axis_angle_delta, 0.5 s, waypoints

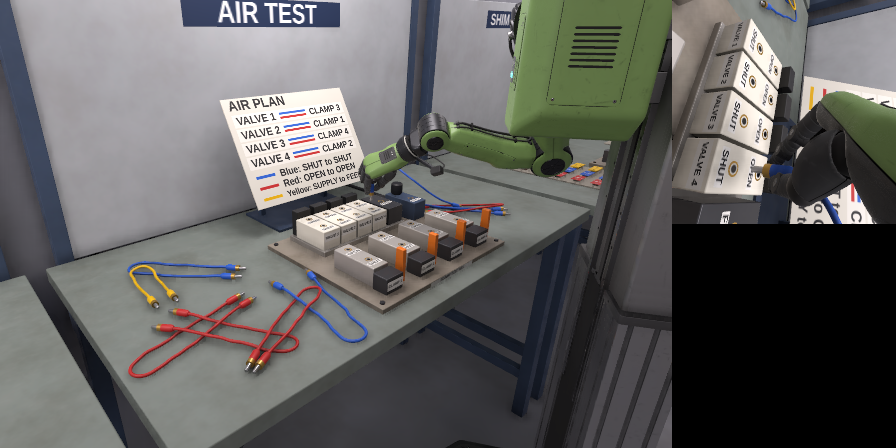R 399 -311 985, 29 -58 -76, 88 47 -2, 0, tips 16 39 124, 23 62 128, 5 34 91, -10 40 106. Base. Camera 217 802 1361, 22 -89 -39, -97 -25 0

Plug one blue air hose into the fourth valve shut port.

position: -0.2 -0.1 -0.5; rotation: -0.46 -0.05 0.89 1.6; thumb: 0.1 2.4 -1.0; index: -0.2 -1.4 -0.4; middle: 0.0 -0.1 0.1; ring: 0.1 -0.4 -0.4
base: 0.0 0.0 0.0
